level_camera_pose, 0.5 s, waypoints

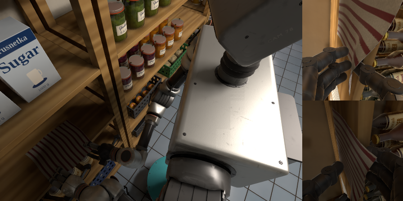R -275 796 261, -89 36 29, 33 93 -16, 33, tips 0 -23 146, 23 27 148, 0 27 148, -23 27 148. L -378 793 136, -83 36 42, 34 93 -13, 0, tips 0 8 144, 23 -15 147, 0 -9 147, -23 -15 147. Base. Camera 1798, 2 83 56, 100 -3 0
R431699315411536529533593484033t500500500i500500500m500500500r500500500 L406698284417536542534593487000t500500500i500500500m500500500r500500500 B500500500

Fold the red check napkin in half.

R431699315411536529533593484000t500515498i500484499m500479497r500484499 Lt500499500m500503499
